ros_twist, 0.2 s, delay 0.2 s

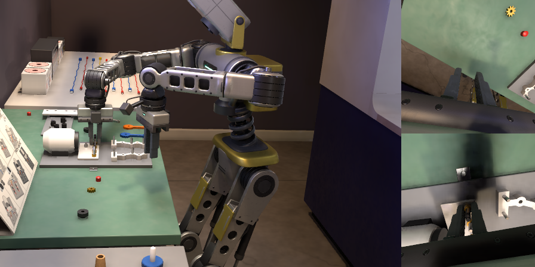R 484 -44 933, 0 0 -100, -99 11 0, 13. L 400 320 1032, 0 0 -100, 14 -99 0, 26. Base. Camera 776 1571 1547, -36 -87 -33, -93 36 7

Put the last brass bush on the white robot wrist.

right_twist: {linear: {x: 0.000, y: 0.000, z: 0.000}, angular: {x: 0.00, y: 0.00, z: 0.00}}
right_gripper: {position: 0.026}
left_twist: {linear: {x: 0.000, y: 0.000, z: 0.000}, angular: {x: 0.00, y: 0.00, z: 0.00}}
left_gripper: {position: 0.026}
cmd_vel: {linear: {x: 0.000, y: 0.000}, angular: {z: 0.00}}
